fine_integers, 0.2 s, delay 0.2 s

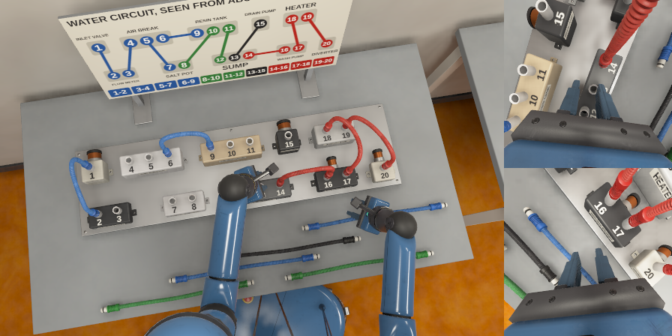R 481 -60 72, 20 38 -91, 98 -2 20, 29. L 456 236 106, 33 -20 -92, -76 -63 -14, 32. Base. Camera 233 186 1361, 20 7 -98, 33 -94 0
48094,-5970,7163,-20609,-21092,-6294,2905,45605,23602,10570,27353,-13364,6171,3175,0,0,0

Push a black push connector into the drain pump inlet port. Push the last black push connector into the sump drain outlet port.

45208,-6443,6363,-20168,-24274,-3262,3305,37743,24325,8901,28241,-14587,2205,3180,-4,13,0
